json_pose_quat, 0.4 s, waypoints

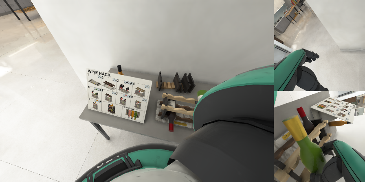R 152 -497 195, 35 -46 -81, 64 75 -15, 51, tips 16 13 124, 23 79 126, 6 79 125, -10 43 56, -22 42 51. L 484 355 567, 0 0 -100, -100 0 0, 96, tips 15 12 123, 21 -106 124, 4 -106 125, -13 -107 122, -28 -104 102. Base. Head -27 50. Camera 79 -36 657, 55 -29 -78, -45 -89 1
{"right": {"position": [0.152, -0.497, 0.195], "rotation": [0.253, 0.307, 0.902, -0.169], "gripper": 0.051, "thumb": [0.016, 0.013, 0.124], "index": [0.023, 0.079, 0.126], "middle": [0.006, 0.079, 0.125], "ring": [-0.010, 0.043, 0.056], "little": [-0.022, 0.042, 0.051]}, "left": {"position": [0.484, 0.355, 0.567], "rotation": [0.000, 0.707, -0.707, 0.000], "gripper": 0.096, "thumb": [0.015, 0.012, 0.123], "index": [0.021, -0.106, 0.124], "middle": [0.004, -0.106, 0.125], "ring": [-0.013, -0.107, 0.122], "little": [-0.028, -0.104, 0.102]}, "base": [0.000, 0.000, 0.000], "head": [-0.470, 0.873]}

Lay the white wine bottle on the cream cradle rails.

{"right": {"rotation": [0.253, 0.304, 0.902, -0.173], "gripper": 0.037, "thumb": [0.016, 0.049, 0.115], "index": [0.022, 0.060, 0.122], "middle": [0.006, 0.061, 0.120], "ring": [-0.011, 0.042, 0.056]}, "left": {"position": [0.484, 0.356, 0.567]}, "head": [-0.468, 0.872]}
